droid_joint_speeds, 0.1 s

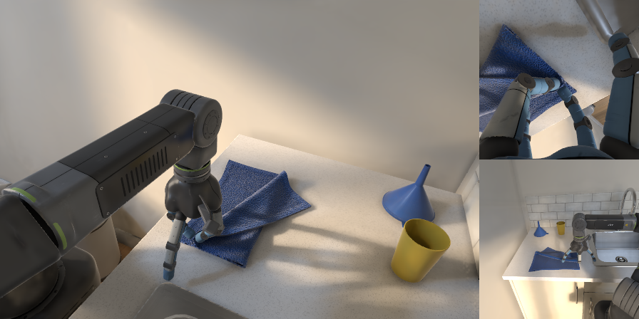R joints -46 -63 -69 125 124 -90 84, 207 -283 943, 0 0 -100, -4 100 0, 1, tips 0 -10 142, 92 0 144, 0 7 141, -93 0 144. Camera -148 -508 1414, 76 31 -57, 41 -91 5

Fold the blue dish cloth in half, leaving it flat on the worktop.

[0.00, 0.00, 0.00, 0.00, 0.00, 0.00, 0.00, 0.82, 0.000, -0.070, 0.028, 0.026, 0.000, -0.024, 0.000, 0.092, 0.037, -0.024, 0.000, -0.019]
